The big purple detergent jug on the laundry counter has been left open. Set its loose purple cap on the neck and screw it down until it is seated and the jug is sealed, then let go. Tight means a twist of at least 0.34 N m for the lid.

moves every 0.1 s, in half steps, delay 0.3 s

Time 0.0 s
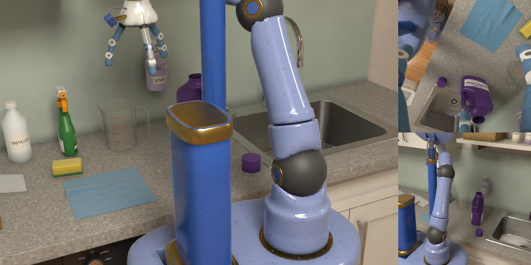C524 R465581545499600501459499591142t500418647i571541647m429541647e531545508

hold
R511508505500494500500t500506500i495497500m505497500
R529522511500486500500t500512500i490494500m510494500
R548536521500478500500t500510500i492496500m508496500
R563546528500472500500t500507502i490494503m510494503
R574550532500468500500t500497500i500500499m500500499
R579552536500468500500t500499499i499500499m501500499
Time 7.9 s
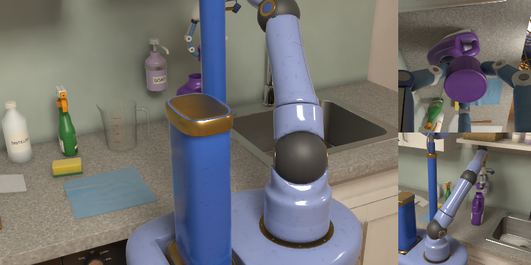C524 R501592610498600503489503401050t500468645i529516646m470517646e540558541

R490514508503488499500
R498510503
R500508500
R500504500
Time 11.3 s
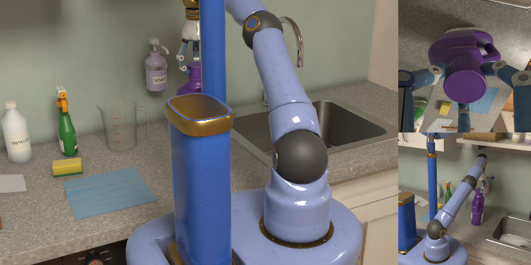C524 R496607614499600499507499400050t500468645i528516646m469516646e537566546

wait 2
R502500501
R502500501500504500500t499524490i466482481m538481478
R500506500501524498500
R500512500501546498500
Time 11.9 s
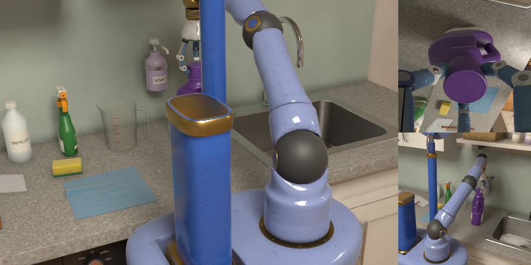C524 R496607614499600499507499400050t500468645i528517646m469516646e537566546

R502516501500568500500
R502522501500586500500
R503524499498594499500t500525489i465482481m536480480
R500526500497598501500
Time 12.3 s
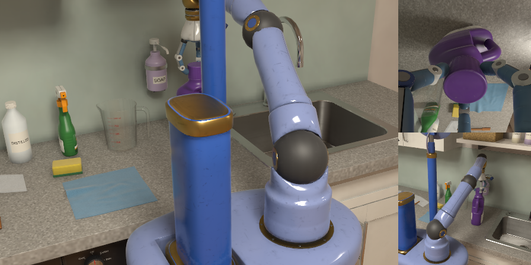C524 R496607614499600499475499403050t500468645i529515645m470517646e537565546

R500526500497600501500
R500528500498600499500
R500528500498600499500
R500528500497598501500
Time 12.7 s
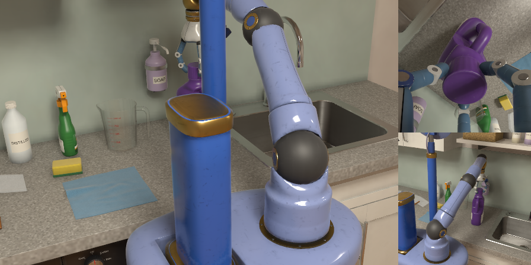C524 R497608614498600500422499438050t500468645i528515645m470516645e537563544

R499528502496598500500
R497528501496600500500
R496530502497600501500
R498530503497600501500
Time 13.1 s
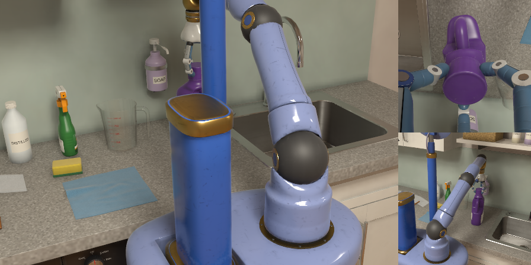C524 R497608613498600502402498518050t500468644i528516645m469516645e535561542

R498528503496600500500
R496530502496600500500
R496530502497598501500
R497530505497600501500
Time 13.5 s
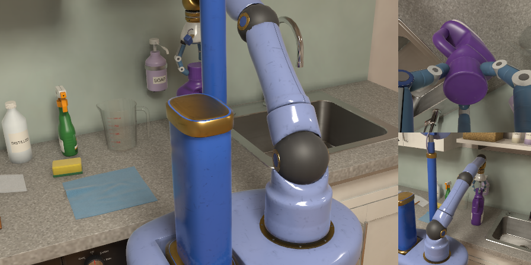C524 R497608613499600502434497575050t500469644i529516645m470517645e534561541

R497530505497600501500
R497530505497600501500
R497530505497598501500
R497530505497596501500
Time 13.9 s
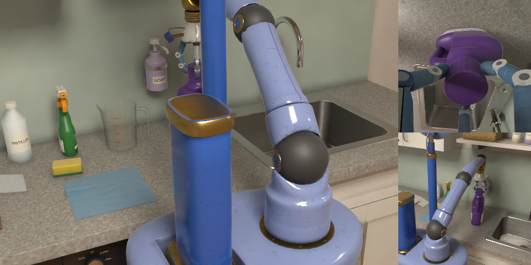C524 R497608612500600503514498599050t500469644i529515645m471517645e531560540

R498530506497588501500
R498532506498578499500
R498530506498566499500
R498530506497554501500
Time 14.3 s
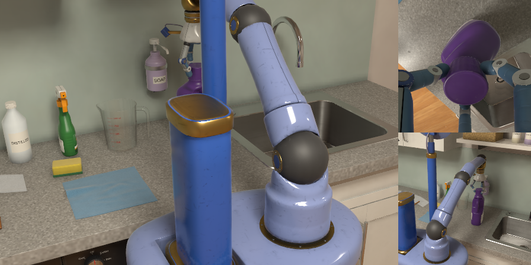C524 R496608612500600502575498566050t500469644i530515645m471518645e529561540

R498532506497544501500
R498532506498538499500
R497530508497534498500
R499532509497530498500m532477483
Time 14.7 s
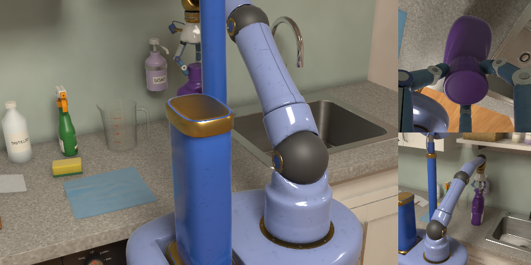C524 R496608613501600501595499532050t500469644i531513645m472518644e528561539

R499532509498522499500
R500532507497514501500
R500532507497510501500
R500532507497510498500
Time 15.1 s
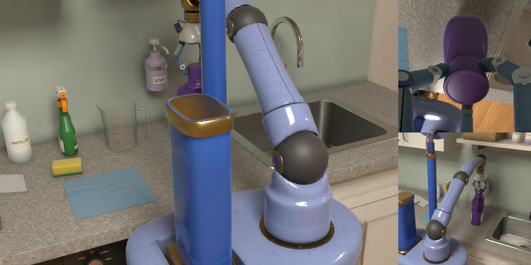C524 R495609613501600501599499510050t500468644i533511644m475520644e527561539

R500532507497510498500
R501532510497512498500
R501532510497512498500
R500502504500498500500
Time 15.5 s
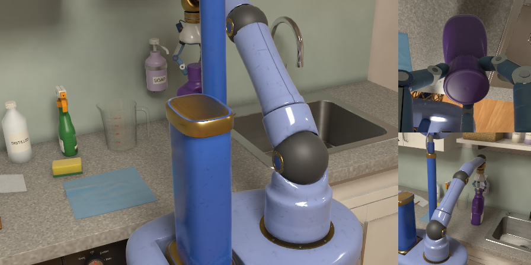C524 R495609612501600501600499504050t500468644i534509644m476521644e527560539

hold
hold
Ri462485481m532478481
hold
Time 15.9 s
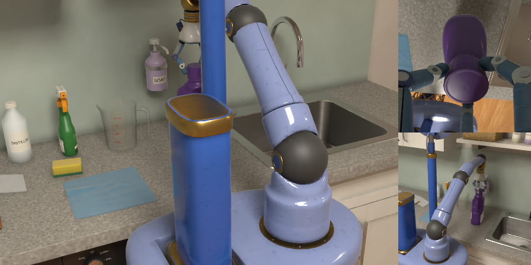C524 R495608613501600502600499503050t500468645i533510645m475519645e527560539

Rt500520493i471487488m525483488
Rt500507498i489496497m509494497
R499504502t500499500i500501500m500500501
Rt500499500i500501500m499500500
R499502502t500499500i501501500m499501500
R502500501t500498500i501501500m499501500
R502496501t500494500i504504500m494502500
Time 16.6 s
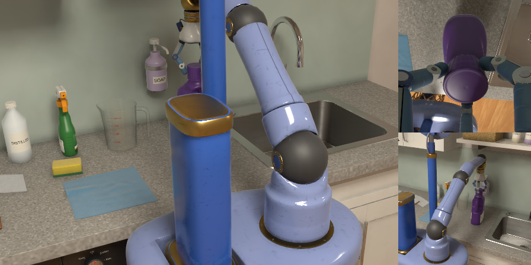C524 R495608613501600501600499503053t500466645i535511645m473520645e527560539

R500488500t500486501i508510501m486505501
R499480497t500482501i511513501m482507501
R503466492t500483501i512513501m483507501
R506454487i509509500
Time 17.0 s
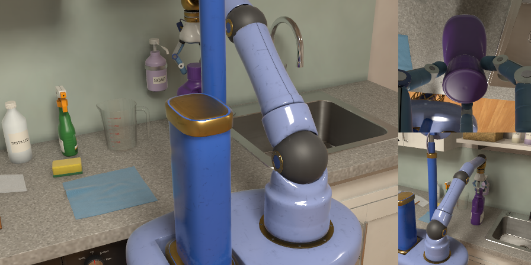C524 R495608613501600501600499502058t500463645i536512645m471521645e527561539

R511446471i505505500m494502500
R513442456
R515448453
R517458459
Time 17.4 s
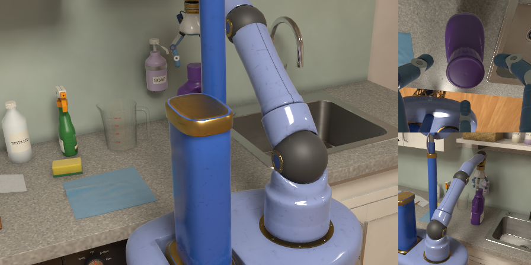C524 R496600612501600502600499502096t500443646i549527647m452529647e526561539

R513470468
R509480478
R506490487
hold
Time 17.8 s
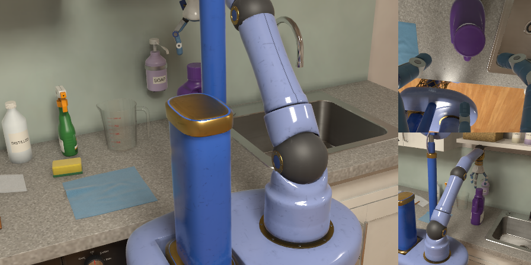C524 R499589603501600502600499502100t500442646i550529647m450529647e530551530

R500500500
hold
hold
hold
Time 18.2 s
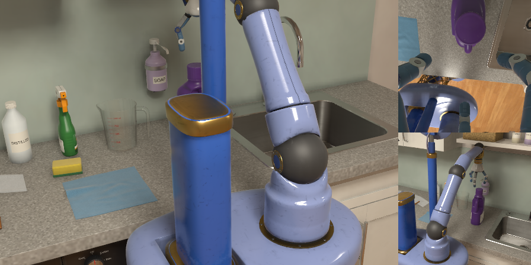C524 R501586599501600502600499502100t500442646i550529647m450529647e531548527

hold
hold
hold
hold
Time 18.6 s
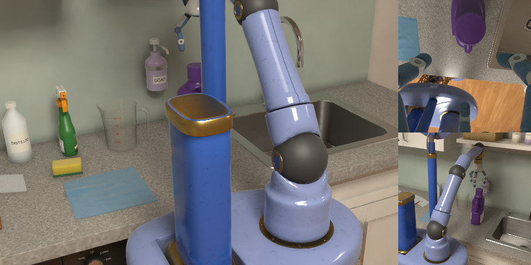C524 R501586600501600501600499502100t500442646i550529647m450529647e531549528

hold
hold
hold
hold
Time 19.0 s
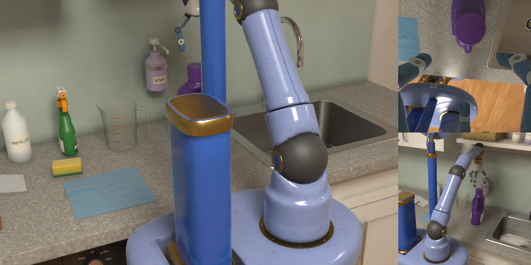C524 R501587600501600501600499502100t500442646i550529647m450529647e531549528

done
